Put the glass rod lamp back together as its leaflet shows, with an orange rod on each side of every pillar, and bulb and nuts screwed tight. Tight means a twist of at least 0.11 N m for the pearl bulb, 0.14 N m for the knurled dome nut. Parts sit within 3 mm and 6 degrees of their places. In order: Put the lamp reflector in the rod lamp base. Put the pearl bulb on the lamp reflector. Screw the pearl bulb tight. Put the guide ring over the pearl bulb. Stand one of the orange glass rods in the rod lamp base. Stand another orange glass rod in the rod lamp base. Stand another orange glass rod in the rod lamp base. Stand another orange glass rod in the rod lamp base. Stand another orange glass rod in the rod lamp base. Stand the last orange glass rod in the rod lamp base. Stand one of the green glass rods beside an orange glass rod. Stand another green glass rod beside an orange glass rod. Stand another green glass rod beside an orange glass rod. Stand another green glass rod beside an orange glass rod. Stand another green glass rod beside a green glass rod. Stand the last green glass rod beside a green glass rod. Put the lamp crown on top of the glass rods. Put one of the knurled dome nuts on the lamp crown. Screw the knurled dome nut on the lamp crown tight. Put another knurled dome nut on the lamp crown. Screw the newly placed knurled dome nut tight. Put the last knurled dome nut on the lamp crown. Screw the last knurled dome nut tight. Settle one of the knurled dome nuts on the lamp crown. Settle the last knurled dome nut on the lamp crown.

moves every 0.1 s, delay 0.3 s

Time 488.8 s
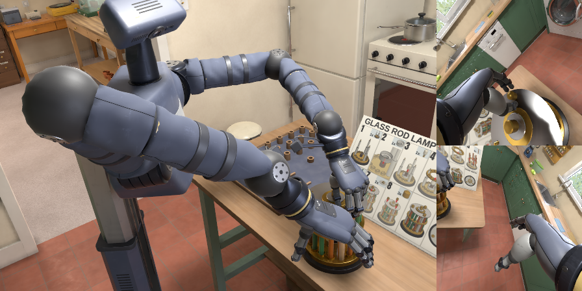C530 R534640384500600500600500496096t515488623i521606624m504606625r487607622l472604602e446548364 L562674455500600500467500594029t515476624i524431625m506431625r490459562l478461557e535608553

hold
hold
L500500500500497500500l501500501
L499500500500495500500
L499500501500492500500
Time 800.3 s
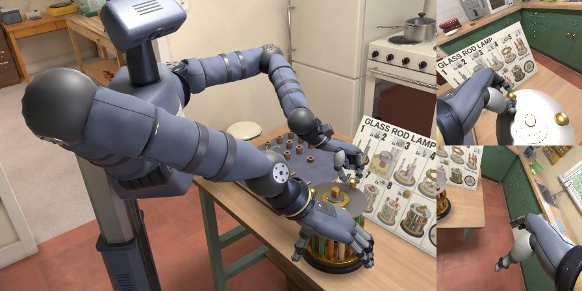C530 R534640384500600500600500496096t515488623i521606624m504606625r487607622l472604602e445549365 L575671480514592463405502470008t515470624i516439625m507455562r490457556l478458551e530608568

hold
L499501499
L499502499
L499502499
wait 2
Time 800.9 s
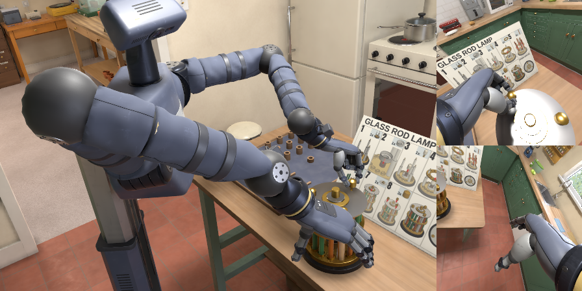C530 R534640384500600500600500496096t515488623i521606624m504606625r487607622l472604602e445549365 L574672480514592463405502470008t515470624i516439625m507455562r490457556l478458551e531608567

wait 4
L500500500
L500501501
L500502501
L500502500
L500502500501500499500
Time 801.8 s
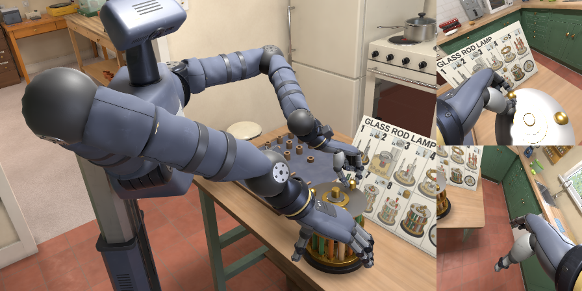C530 R534640384500600500600500496096t515488623i521606624m504606625r487607622l472604602e445549365 L574672480514592463405502470008t515470624i516439625m507455562r490457556l478458551e531608567

L499502500
L499502500
L499502500
hold
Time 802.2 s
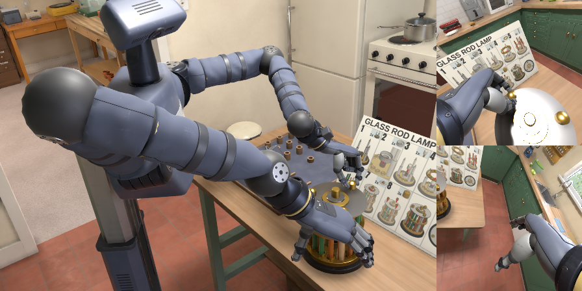C530 R534640384500600500600500496096t515488623i521606624m504606625r487607622l472604602e445549365 L574673480514592464405503470008t515470624i516439625m507455562r490457556l478458551e531609567

hold
hold
hold
hold
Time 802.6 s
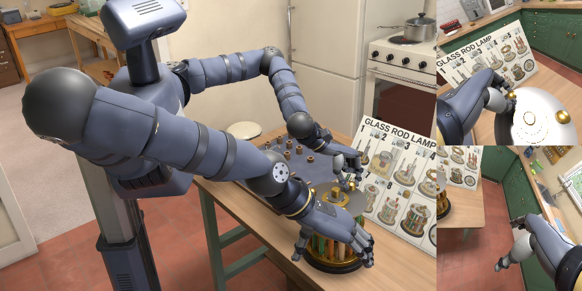C530 R534640384500600500600500496096t515488623i521606624m504606625r487607622l472604602e445549365 L574674480514592464405503470007t515469624i516439625m507455562r490457556l478458551e531609567

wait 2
Lt501493498i501507498
Lt499500500i500501500
Lt500502500i500498500
Lt500503500i500498500
Lt500504500i500497500
Li500497500
Lt500501500
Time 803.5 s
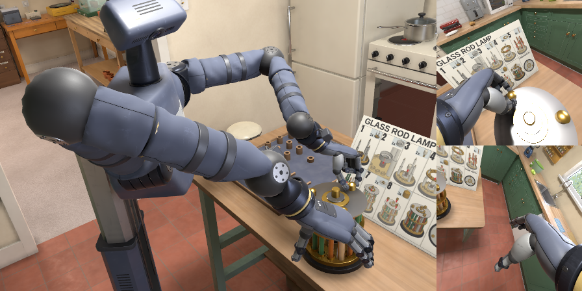C530 R534640384500600500600500496096t515488623i521606624m504606625r487607622l472604602e445549365 L574674480514592464405503470010t515471624i515437625m507455562r490457556l478458551e531609567

Li500498500m500501505r500502503l500501501
Lt500501500i500498500m500501506r500502506l501502505
Lt500501500r500501505l500502504
Lm499499504r500501503l501501506
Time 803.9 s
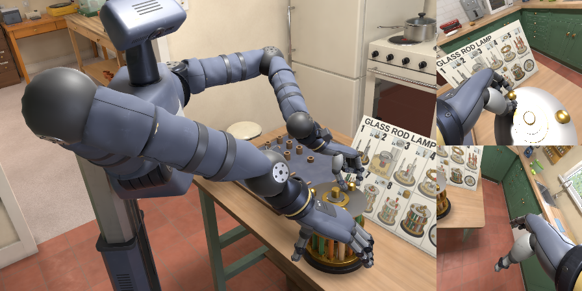C530 R534640384500600500600500496096t515488623i521606624m504606625r487607622l472604602e445549365 L574674480514592464405503470015t515474624i515434625m507455563r490458556l478458551e531609567

Lm499499504r500500502l500501504
Lm500500502r500500502l501500504
Lm500500502r500500502l500500502
Lm500500502r500500502
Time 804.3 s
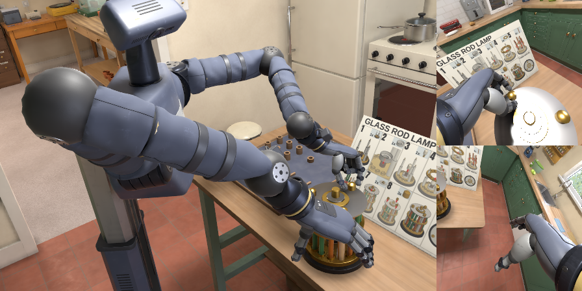C530 R534640384500600500600500496096t515488623i521606624m504606625r487607622l472604602e445549365 L574674480514592464405503470016t515475624i515432625m506455570r490460562l479461557e531609567

L500497500501500500500r500500502l500500501
L500492500503500501500m500500502r500500502
L500488500504499502500r500500502
L500487499505498502500m500501501
L499490499505497502500m500501501
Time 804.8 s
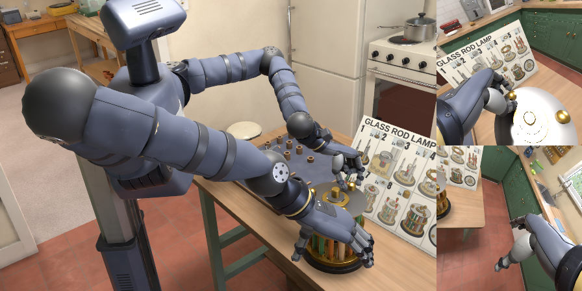C530 R534640384500600500600500496096t515488623i521606624m504606625r487607622l472604602e445549365 L574673480514593465405503470016t515475624i515432625m506455572r490459564l479461559e531608566

L500493499505495501500
L500496499504492501500
L500496499504490502500
L500496499504488503500
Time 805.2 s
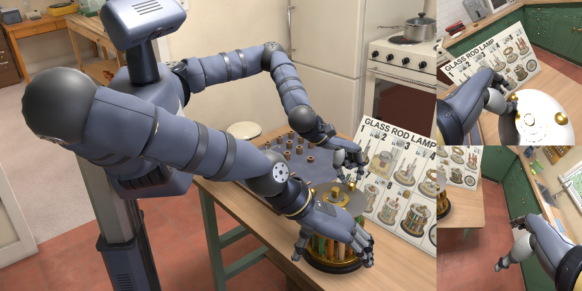C530 R534640384500600500600500496096t515488623i521606624m504606625r487607622l472604602e445549365 L574668480512595472406503467016t515475624i515432625m506456574r490460566l479461560e532604562

L500496499505487503500
L500496499505486503500
L500496499505485503500
L501496499505485504500
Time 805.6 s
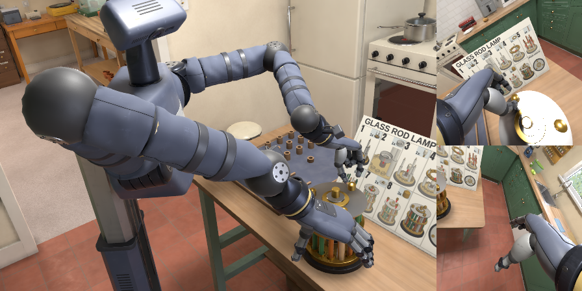C530 R534640384500600500600500496096t515488623i521606624m504606625r487607622l472604602e445549365 L574667480513597480412502452016t515475624i515432625m506456574r490460566l479461560e535603554

L501496499504486504500
L500496498504486504500
L499496498504486505500
L500497499503486505500
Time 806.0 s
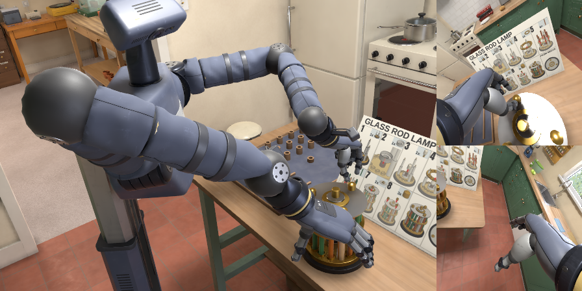C530 R534640384500600500600500496096t515488623i521606624m504606625r487607622l472604602e445549365 L574665480511599490425501434016t515475624i515432625m506456574r490460566l479461560e536602545

L500498499503487504500e500496481
L500498499503488504500e499491482
L501497500502490503500
L501498500502492503500e499494489
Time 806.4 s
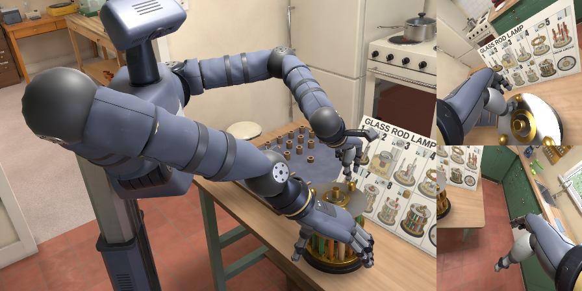C530 R534640384500600500600500496096t515488623i521606624m504606625r487607622l472604602e446548365 L574664480505600496440500420016t515475624i515432625m506456574r490460566l479461560e537602537

Re499502501 L500499500501495502500
L501499500500497501500e499494495
hold
L500498500
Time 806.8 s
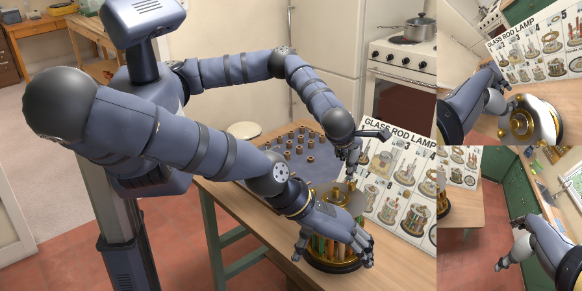C530 R534640384500600500600500496096t515488623i521606624m504606625r487607622l472604602e446548365 L574663479501600500452500412016t515475624i515432625m506456574r490460566l479461560e536599531

hold
hold
Lt500501500i500498500m500500501
Lt500509502i500489502m499499510
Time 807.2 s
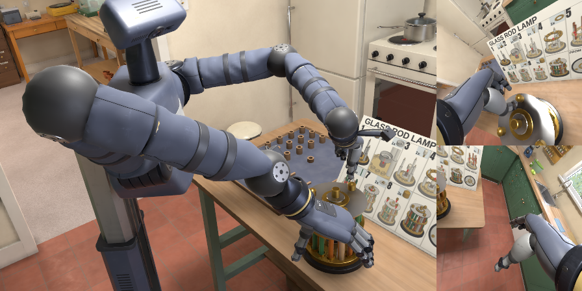C530 R534640384500600500600500496096t515488623i521606624m504606625r487607622l472604602e446548365 L574663479500600500454500411016t515475624i515432625m506456574r490460566l479461560e536598531

Lt500522502i501477502m498486535
Lt500530500i504469500m497457548
Lt500529497i507474497m499442539
Li506484497m502456518
Li505493498m503476502
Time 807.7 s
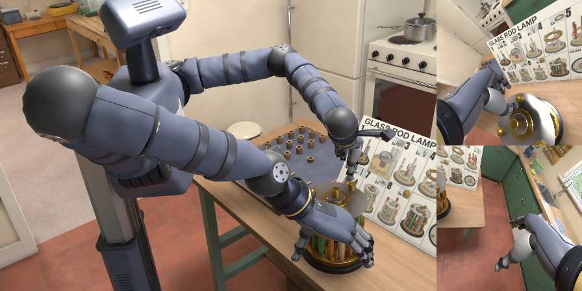C530 R534640384500600500600500496096t515488623i521606624m504606625r487607622l472604602e446548365 L574663479500600500454500411030t515483626i516421627m506456586r490460566l479461560e536598531

Lm502489499
hold
Lm500496500
hold
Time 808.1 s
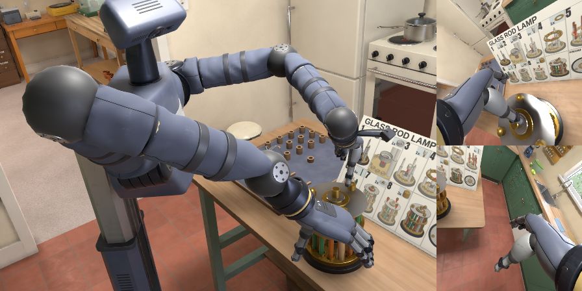C530 R534640384500600500600500496096t515488623i521606624m504606625r487607622l472604602e446548365 L574663479500600500454500411096t515512623i523395625m506399625r490460566l479461560e536598531

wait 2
L500500500500498500500t500488501i500507500m500509500
L500500501501495500500t500484501i500511500m500512500e499495494
Re498502501 L500500501501492500500t500485501m500512500e498492491
L500499500500490500500t500488500i500510499m500512500
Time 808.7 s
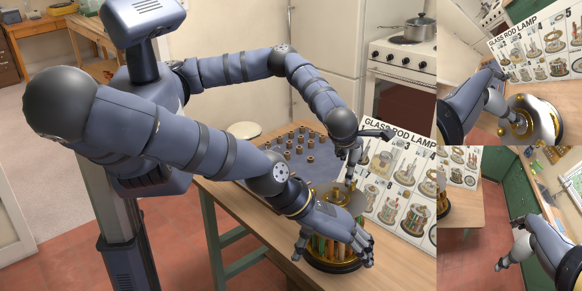C530 R534640384500600500600500496096t515488623i521606624m504606625r487607622l472604602e446548365 L574663479500600500454500411096t515512623i524397625m506394625r490460566l479461560e536598531

L499500499500488500500t500487500i500512500m500512500
L500499500500486500500t500487500i500513500m500512500e500509492
L500501501500484500500t500488500i500513500m500512500e500515493
L500501500500484500500t500490500i500512500m500512500
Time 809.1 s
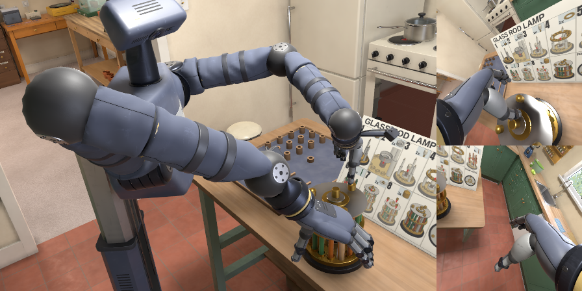C530 R534640384500600500600500496096t515488623i521606624m504606625r487607622l472604602e445549365 L574663479500600500466500406068t515494624i524411625m506410625r490460566l479461560e536597527

L500501500500484500500t500492500i500510500m500512500
L500500500500483500500t500498500i500505500m500505500
L499501500500484500500t500497500i500503500m500504500
L499501501500485500500e498501491
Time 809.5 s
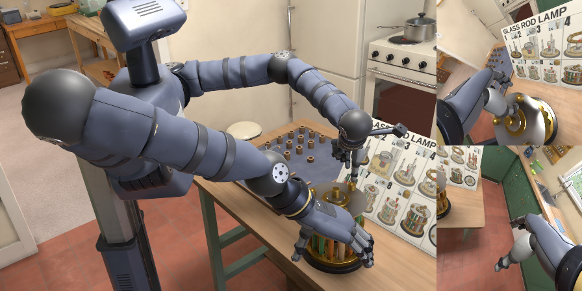C530 R534640384500600500600500496096t515488623i521606624m504606625r487607622l472604602e445549365 L574663479500600500486500401042t515481625i524425625m506423625r490460566l479461560e536601524

Re502498499 L500501501500487500500t501493498i500504499m500504499r500500498l500500498
L500499500500489500500t500498500i500501500m500501500r500501500l501500500
L500500500500490500500t500501500i500499500e498498493
L499503500500491500500t500503501r500500501l500500501
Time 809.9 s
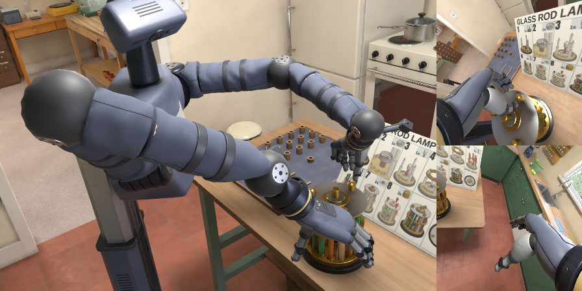C530 R534640384500600500600500496096t515488623i521606624m504606625r487607622l472604602e445549365 L574663480500600500513500401030t515476625i524431625m506430625r490460566l479461560e535602519

L500503499500492500500
L500504500500492500500e499502495
Re502497499 L500505500500492500500
L500506500500492500500e499502495
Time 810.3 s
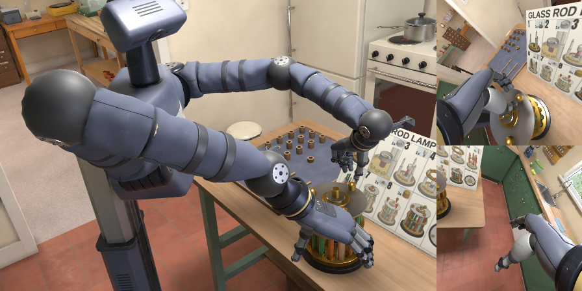C530 R534640384500600500600500496096t515488623i521606624m504606625r487607622l472604602e445549365 L574664479500600500527500404029t515475624i524431625m506431625r490460566l479461560e534603516

Re499502500 L500507500500492500500
L501505501500491500500e499503496
Re497504502 L499506501500492500500
L500505500500492499500e499502496
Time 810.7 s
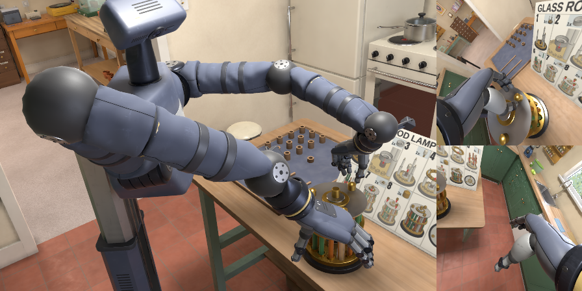C530 R534640384500600500600500496096t515488623i521606624m504606625r487607622l472604602e446548364 L574666479500600500539500408030t515476624i524431625m506431625r490460566l479461560e534604514

L499507500500492500500
L500505500500492500500
L499507501500492500500
L500506501499492500500
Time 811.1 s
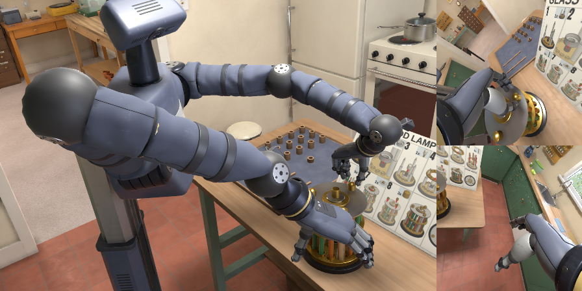C530 R534641384500600500600500496096t515488623i521606624m504606625r487607622l472604602e445549365 L574669479500600500549500413030t515476624i524431625m506431625r490460566l479461560e533606513

L500506501499492500500
L500505500500492500500
L500504500500493500500
L500504500500495500500
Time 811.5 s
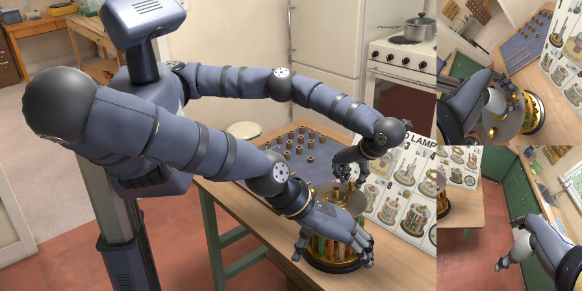C530 R534640384500600500600500496096t515488623i521606624m504606625r487607622l472604602e446548365 L574671480500600500559500419030t515476624i524431625m506431625r490460566l479461560e533609511

hold
hold
hold
Lt500494500i500504500m500505500
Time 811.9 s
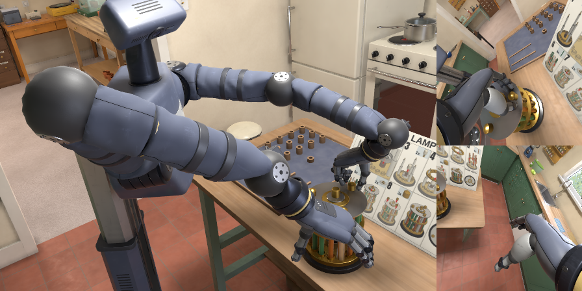C530 R534640384500600500600500496096t515488623i521606624m504606625r487607622l472604602e446548365 L574673480500600500567500426030t515476624i524431625m506431625r490460566l479461560e532611509

hold
Li500504500m500505500
Lt499500500i500504500m500505500
Li500504500m500505500
Li500504500m500505500
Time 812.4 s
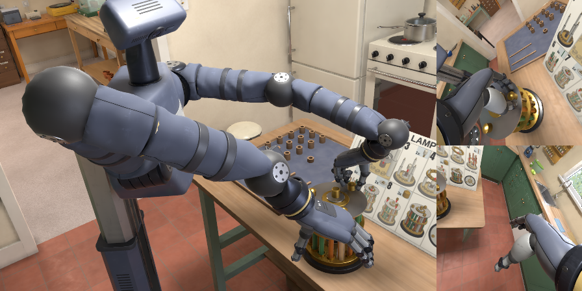C530 R534640384500600500600500496096t515488623i521606624m504606625r487607622l472604602e446548365 L574673480500600500567500426023t515472625i524434625m506434625r490460566l479461560e532611509

Li500505500m500505500
Li500504500m500501500
Li500505500
Li500503500m500499499
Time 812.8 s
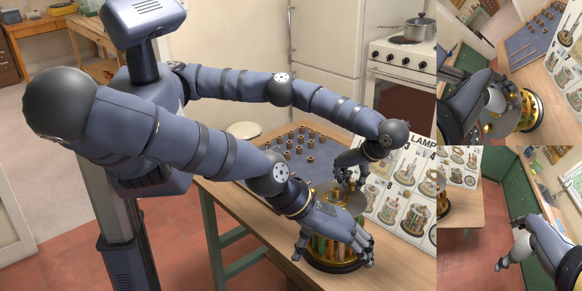C530 R534640384500600500600500496096t515488623i521606624m504606625r487607622l472604602e446548365 L574673480500600500567500426019t515473625i524439625m506440626r490460566l479461560e532611509

Lt501490498i499503499m500506498r500500499l500500499
Lt502484496i499505498m499509497r500500497l501500497
Lt501489497i499503498m500507498
Lt501488497i499505498r500500497
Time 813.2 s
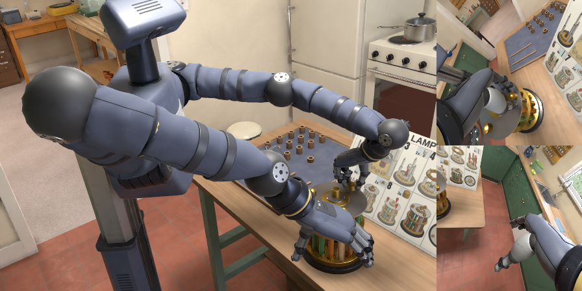C530 R534640384500600500600500496096t515488623i521606624m504606625r487607622l472604602e446548365 L574673480500600500567500426016t515472625i524442626m506440625r490460566l479461559e532611509

Lt501487496i499506498m500507497r500500497l500500498
L500499500500501500500t501485496m499508497l500500498
L500499500500504500500r500500497l500500498
L500499500500507500500r500500497l501499498
L500500500500510500500l500499498
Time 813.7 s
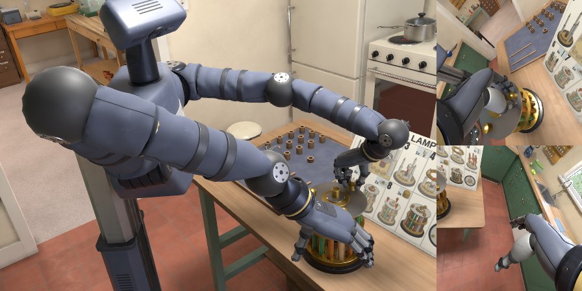C530 R534640384500600500600500496096t515488623i521606624m504606625r487607622l472604602e446548365 L574674480500600500567500426014t515471624i524442625m507441626r490460562l479461556e532611509

L500500501500513500500i498507497m500508496r500499497l500499498
L500500501500516500500e503500509
Re499501500 L500501500500518500500
L500501500500518500500t499486496i499506498m500507497r499499499l500499499
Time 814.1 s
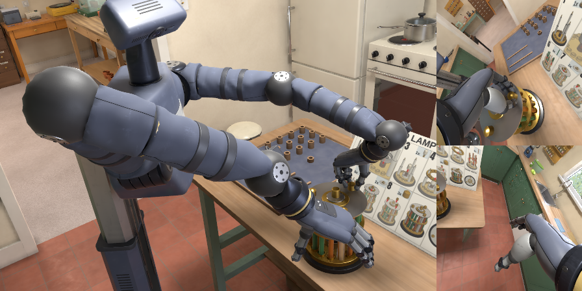C530 R534640384500600500600500496096t515488623i521606624m504606625r487607622l472604602e446548365 L574674480500600500560500420013t516470624i524442625m506442626r490460559l479460554e532610510

L500500500500519500500t499485496e503501511
L501501499500519500500t499483495i499507498m500508497r499499499l500499499
L500501499500519500500t499486496i499506498m500507497r500499499
L500501499500519500500t499486496i499507498m499508497r500498499e503502513
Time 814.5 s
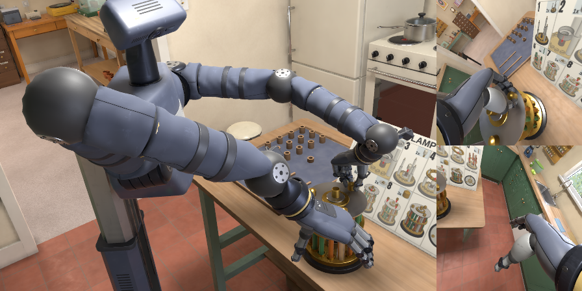C530 R534641384500600500600500496096t515488623i521606624m504606625r487607622l472604602e445549365 L574674480500600500537500407013t516471625i523442625m506442625r490459557l479459552e534610514

Re498503501 L500501499500519500500t499484495i498508497m499509496
L500500499500519500500t499486496i498507498e503498512
Re502497499 L500501499500519500500t499484495i498508497
L500500499499518500500t500482494i498509497m500510496e502500513
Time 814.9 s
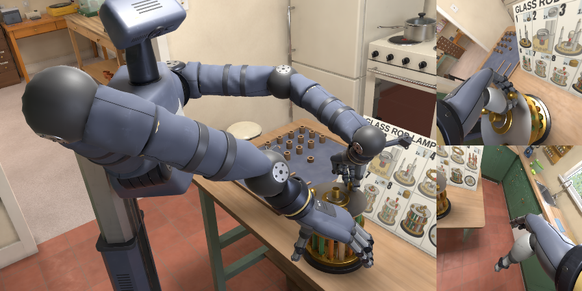C530 R534641384500600500600500496096t515488623i521606624m504606625r487607622l472604602e445549365 L574674480500600500506500400013t516470624i524442625m506442625r490457556l478458551e535610520

Re502497500 L500501498499519500500t500481493
L499501498500519500500e502487510
L499500499500519500500t500482494m499511495
L499500498500519500500
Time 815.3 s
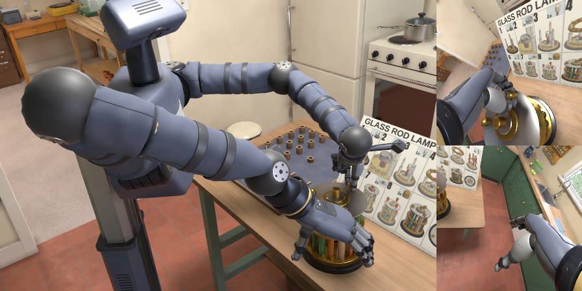C530 R534640384500600500600500496096t515488623i521606624m504606625r487607622l472604602e446548365 L574674480500600500477500403013t515470624i523442625m506441626r490457556l478458551e536609526

R499501499 L499500498500519500500
L499500499499519500500
L499500499499519500500
R500500500 L499500500500519500500
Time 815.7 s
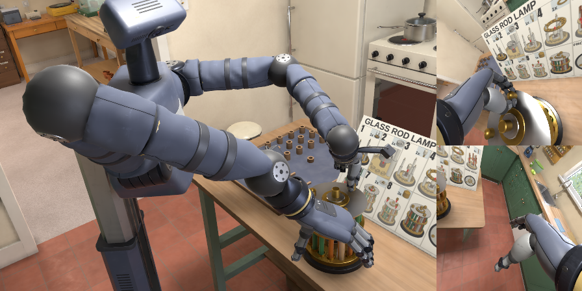C530 R534640384500600500600500496096t515488623i521606624m504606625r487607622l472604602e446548365 L574674479500600501450501413013t515469624i523441625m506441626r490457556l478458551e536603530

L500500500500518501500e500499516
L500500500500518501500
L499500500499519500500
L499500500499519500500t499482494i499510496
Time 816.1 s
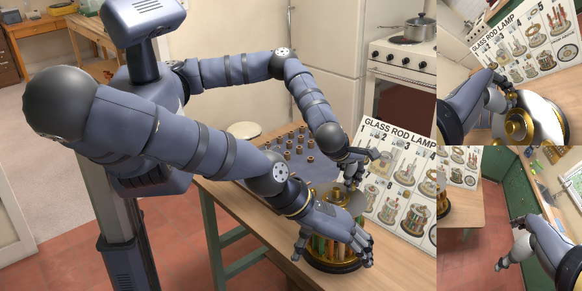C530 R534640384500600500600500496096t515488623i521606624m504606625r487607622l472604602e445549365 L574674480500600500428501431013t515469624i523442625m506441625r490457556l478458551e537601537

R500500500 L500500500500519500500
L500500500500519500500
L500499500500519500500t499485495i498507497m500509496
L500499500500519500500t499488497i498506498m500508497
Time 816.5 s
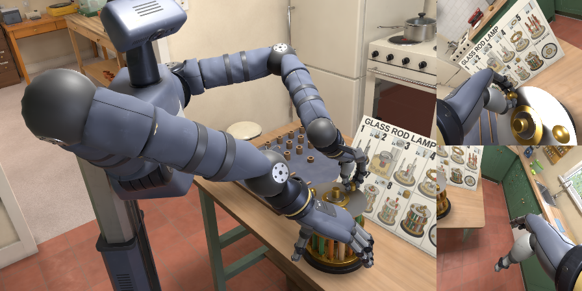C530 R534640384500600500600500496096t515488623i521606624m504606625r487607622l472604602e445549365 L574674480500600500411500454013t515469624i524442625m506442625r490457556l478458551e536600544

L500499500499518500500
L499499500499518500500
L499500500500519500500t500486496
L499500500500519500500t500485495
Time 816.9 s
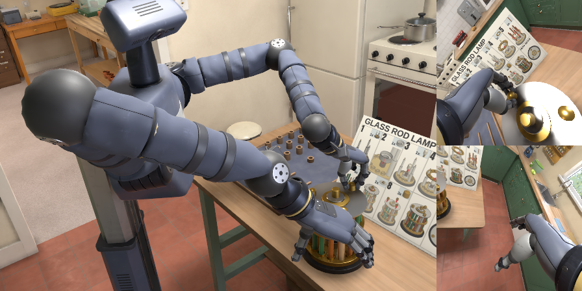C530 R534640384500600500600500496096t515488623i521606624m504606625r487607622l472604602e445549365 L575674479500600500402500481013t514470624i524442625m506442625r490457556l478458551e535598551

L499500500500519500500t501483495i498508497m500510496
L500500500500519500500
L500500500500519501500t501482494i498509496m500511495
L500499501499518501500m499511495
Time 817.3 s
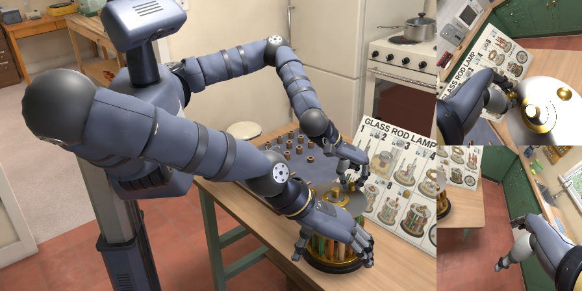C530 R534640384500600500600500496096t515488623i521606624m504606625r487607622l472604602e445549365 L574674479500600500400500509013t514470624i524442625m506441626r490457556l478458551e533597557

L499499501499518500500
L499499500500519500500
L499499500500519500500
L499499501499519500500
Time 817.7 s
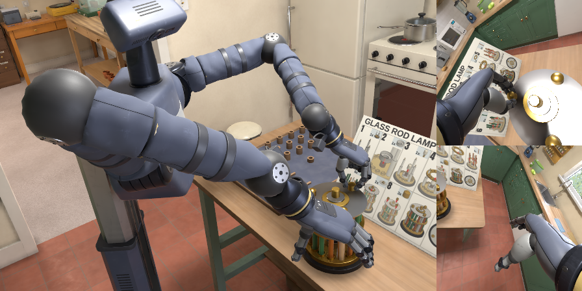C530 R534640384500600500600500496096t515488623i521606624m504606625r487607622l472604602e445549365 L575674479500600500407500537013t514470624i524442625m506441625r490457556l478458551e532597563

L499500501500518500500
L499500501500518500500
L500500501500516500500e499494501
L500500500500513500500
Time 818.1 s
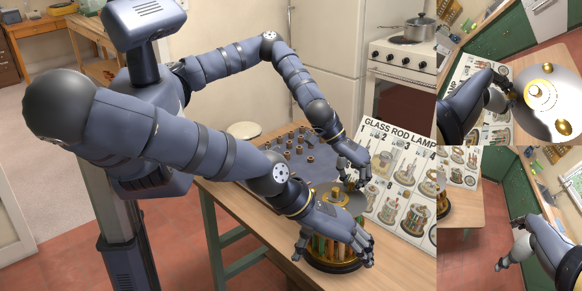C530 R534640384500600500600500496096t515488623i521606624m504606625r487607622l472604602e445549365 L574674479500600500422500562012t514469624i524442625m506442625r490457556l478458551e530596566

L500500500500510500500
L500499500500508500500
L500499500500505501500
hold
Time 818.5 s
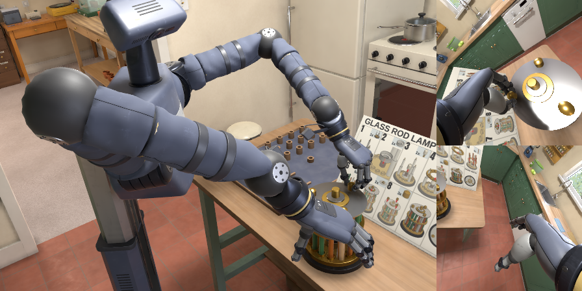C530 R534640384500600500600500496096t515488623i521606624m504606625r487607622l472604602e445549365 L574674479501600500437500578012t514469624i524442625m506442625r490457556l478458551e530595566

hold
hold
Lt501491498i499505499m500505498
Lt500499500i500501500m500501500
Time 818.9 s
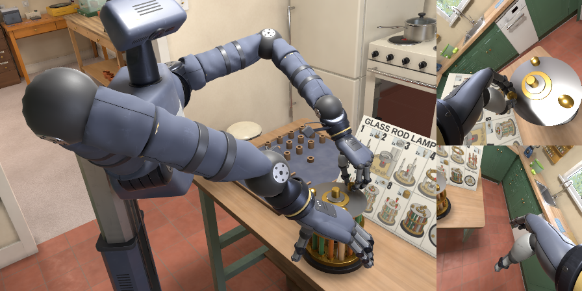C530 R534640384500600500600500496096t515488623i521606624m504606625r487607622l472604602e445549365 L575674479500600500442500582014t514470624i524442625m506441626r490457556l478458551e530595566

Lt500502500i500498500m500498500
Lt500502500i500497500m500497500
Lt500503500i500496500m500496500
Lt500506500i500492500m500491500r500501502l500501501
Lt501505500r500504503l500500503
Lt501501500r500501505l501502505
Li500498500m501498500r500501503l500501503
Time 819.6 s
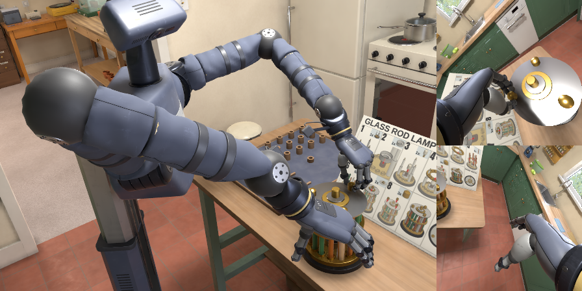C530 R534640384500600500600500496096t515488623i521606624m504606625r487607622l472604602e445549365 L574674479500600500442500582022t514474624i524437625m506436626r490457556l478458551e530595566

Li500499500r500499505l501502504
Lr500501505l500501504
Ll501501503
Lr500500502l500500502
